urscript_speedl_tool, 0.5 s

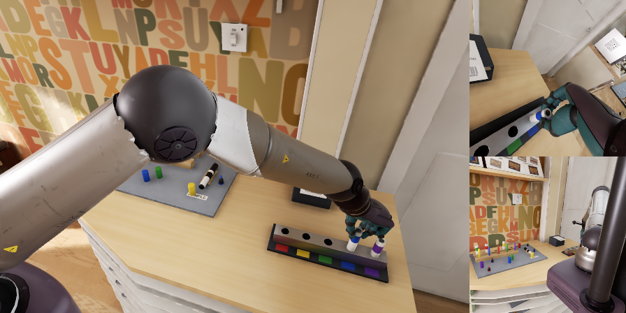R 300 537 423, 1 100 0, 96 -1 27, 11, tips 14 31 124, 23 58 125, 6 56 125, -10 42 56, -22 42 51. Base. Camera 643, 0 59 80, 100 0 0

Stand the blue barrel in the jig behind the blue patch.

speedl(in_tool([0.002, -0.001, 0.022, 0.00, 0.00, 0.00]), a=5)
rq_move(255)
set_thumb([0.002, 0.000, 0.002])
set_index([0.000, 0.000, 0.000])
set_middle([-0.001, -0.003, -0.001])
set_ring([0.000, 0.000, 0.000])
set_little([0.000, 0.000, 0.000])
set_base([0.000, 0.000, 0.000])
